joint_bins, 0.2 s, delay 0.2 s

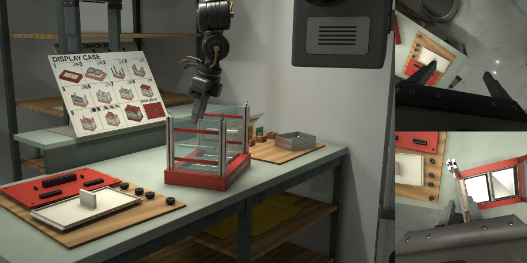R joints 102 -1 -125 119 -60 -18 24, 437 -58 206, 26 1 -97, 2 -100 0, 30. L joints -29 133 28 118 -64 28 145, 432 421 427, 0 0 -100, 0 100 0, 110. Torso joints 915. Base. Camera -50 1121 454, 37 -90 -22, -92 -38 0

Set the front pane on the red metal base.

140 130 132 138 127 135 138 69 128 128 128 128 128 129 128 255 127 128 128 128
